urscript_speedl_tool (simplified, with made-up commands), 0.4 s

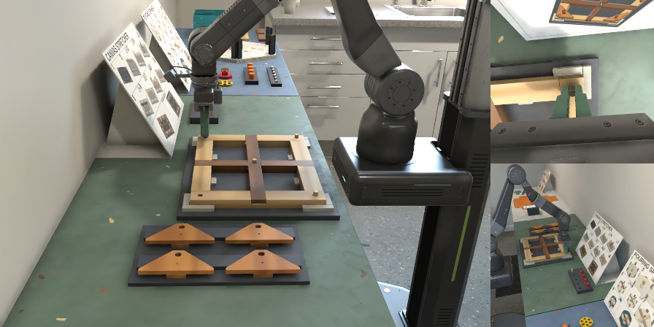R -96 495 1274, 0 100 0, -3 0 100, 9. Base. Camera 1396, 1 42 91, 100 -2 0

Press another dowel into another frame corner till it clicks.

speedl(in_tool([-0.001, -0.001, 0.000, 0.00, 0.00, 0.00]), a=5)
rq_move(201)
set_base([0.000, 0.000, 0.000])
